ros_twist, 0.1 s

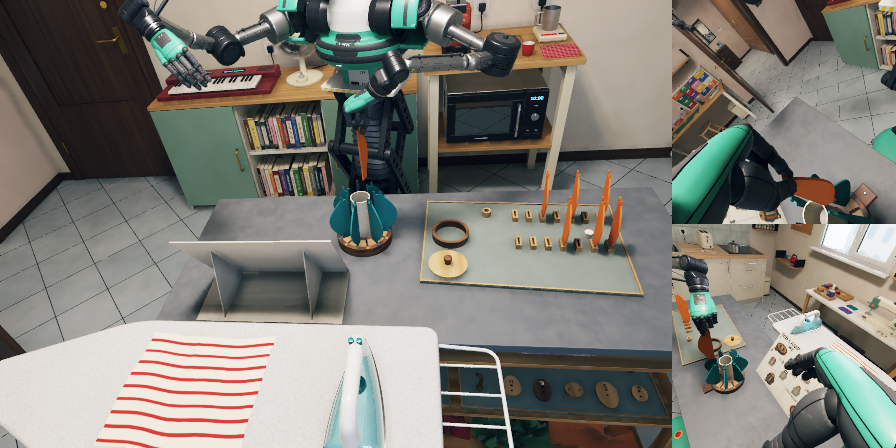R 533 -213 1339, -34 26 -90, 59 81 1, 96, tips 15 -12 123, 21 106 124, 4 106 125, -13 107 122, -28 104 102. L 387 172 1139, 0 -5 -100, -12 99 -5, 0, tips 15 -39 125, 16 -54 126, 7 -44 67, -10 -41 60, -21 -40 54. Base. Camera 1414 710 1764, -65 -42 -63, -45 88 -13

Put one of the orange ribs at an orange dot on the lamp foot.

right_twist: {linear: {x: 0.000, y: 0.000, z: 0.000}, angular: {x: 0.00, y: 0.00, z: 0.00}}
right_gripper: {position: 0.096}
right_thumb: {thumb_x: 0.000, thumb_y: 0.000, thumb_z: 0.000}
right_index: {index_x: 0.000, index_y: 0.000, index_z: 0.000}
right_middle: {middle_x: 0.000, middle_y: 0.000, middle_z: 0.000}
right_ring: {ring_x: 0.000, ring_y: 0.000, ring_z: 0.000}
right_little: {little_x: 0.000, little_y: 0.000, little_z: 0.000}
left_twist: {linear: {x: 0.000, y: 0.000, z: 0.000}, angular: {x: 0.00, y: 0.00, z: 0.00}}
left_gripper: {position: 0.000}
left_thumb: {thumb_x: 0.000, thumb_y: 0.000, thumb_z: 0.000}
left_index: {index_x: 0.000, index_y: 0.000, index_z: 0.000}
left_middle: {middle_x: 0.000, middle_y: 0.000, middle_z: 0.000}
left_ring: {ring_x: 0.000, ring_y: 0.000, ring_z: 0.000}
left_little: {little_x: 0.000, little_y: 0.000, little_z: 0.000}
cmd_vel: {linear: {x: 0.000, y: 0.000}, angular: {z: 0.00}}
